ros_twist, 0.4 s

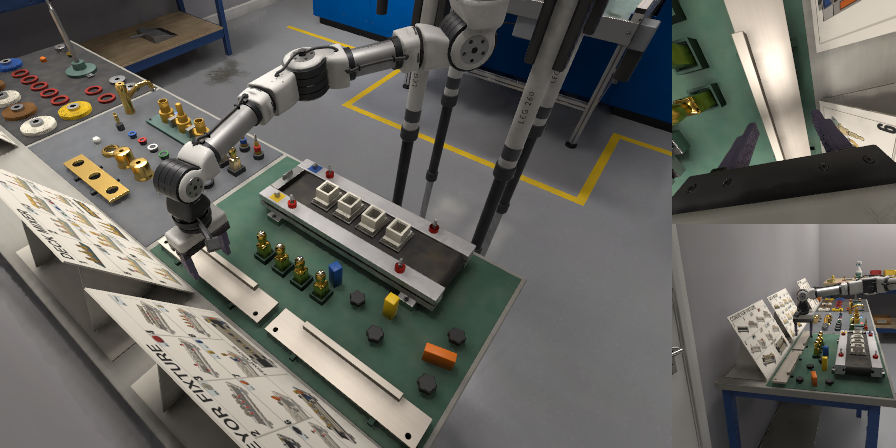R 876 -207 49, 0 0 -100, 100 -2 0, 74. Base. Camera 1120 323 715, -54 -42 -73, -61 79 0

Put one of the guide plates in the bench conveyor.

twist: {linear: {x: -0.005, y: 0.005, z: -0.063}, angular: {x: 0.00, y: 0.00, z: 0.00}}
gripper: {position: 0.074}
cmd_vel: {linear: {x: 0.000, y: 0.000}, angular: {z: 0.000}}
